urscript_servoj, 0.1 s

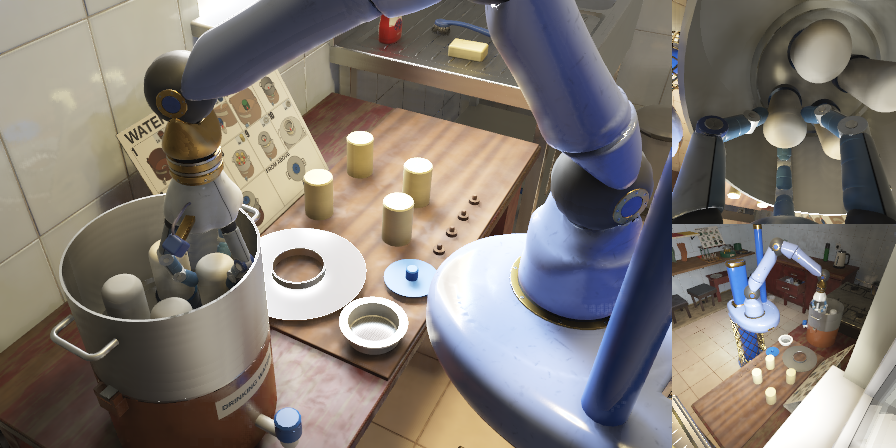R joints -64 27 -23 97 12 58 33, 381 339 256, 0 -1 -100, 100 8 0, 44, tips 0 -29 146, 26 15 146, -27 16 146. Torso joints 585. Base. Camera -148 672 805, 54 -57 -62, -73 -68 -1
servoj([-1.1249, 0.4758, -0.4062, 1.7002, 0.2037, 1.0202, 0.5701])
rq_move(176)
set_thumb([0.000, -0.029, 0.146])
set_index([0.026, 0.015, 0.146])
set_middle([-0.027, 0.016, 0.146])
set_torso([0.585])
set_base([0.000, 0.000, 0.0000])

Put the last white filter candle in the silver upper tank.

servoj([-1.1289, 0.4810, -0.4119, 1.7016, 0.2098, 1.0159, 0.6005])
rq_move(203)
set_thumb([-0.001, -0.020, 0.143])
set_index([0.012, 0.009, 0.141])
set_middle([-0.011, 0.009, 0.140])
